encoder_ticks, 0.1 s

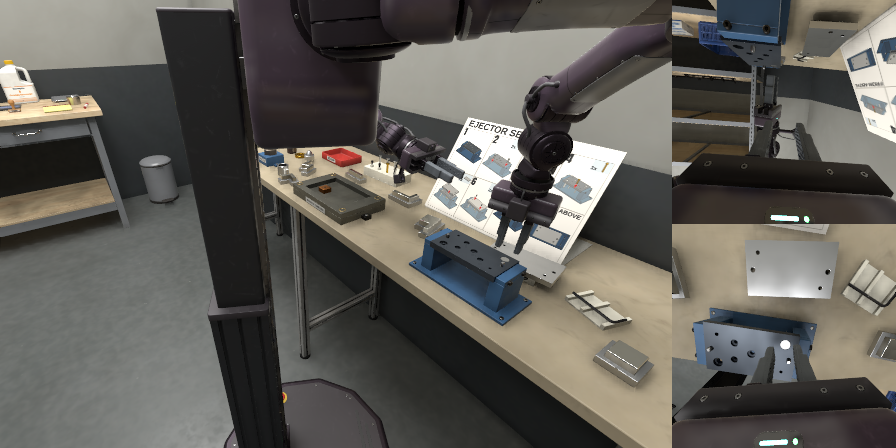R joints 95 20 -120 99 -57 0 -53, 434 -55 127, 0 6 -100, 65 -76 -4, 26. L joints 7 79 -62 121 13 23 43, 379 119 210, 47 -86 -18, 88 48 0, 32. Torso joints 916. Base. Camera -7 -592 510, 13 86 -49, 99 -15 1
3126,2278,678,3179,1394,2052,1446,26,2123,2943,1340,3427,2201,2312,2540,32,916,0,0,2048

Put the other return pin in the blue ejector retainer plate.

3140,2349,672,3219,1437,2063,1365,26,2137,3043,1360,3435,2155,2309,2589,32,916,0,0,2048
